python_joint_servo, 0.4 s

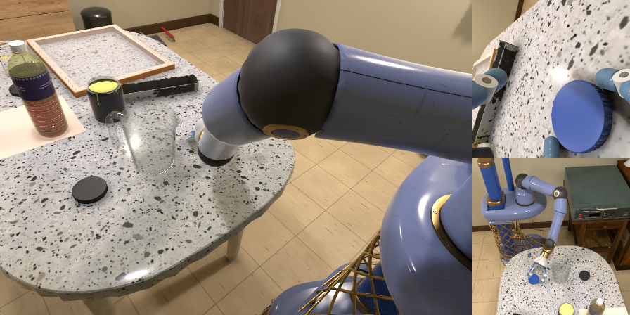R joints 39 78 -37 95 -95 27 -5, 97 -604 39, -52 -73 -44, 26 36 -90, 93, tips 0 -54 147, 47 27 146, -47 27 146. Torso joints 530. Camera 508 -92 530, -53 -51 -68, -75 66 9
arm.servo_j([0.688, 1.361, -0.647, 1.659, -1.665, 0.467, -0.090])
arm.gripper.move(0.093)
arm.move_thumb(0.000, -0.054, 0.147)
arm.move_index(0.047, 0.027, 0.146)
arm.move_middle(-0.047, 0.027, 0.146)
torso.move(0.530)

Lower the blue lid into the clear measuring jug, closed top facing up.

arm.servo_j([0.689, 1.366, -0.646, 1.654, -1.665, 0.468, -0.088])
arm.move_index(0.047, 0.028, 0.146)
arm.move_middle(-0.048, 0.028, 0.146)
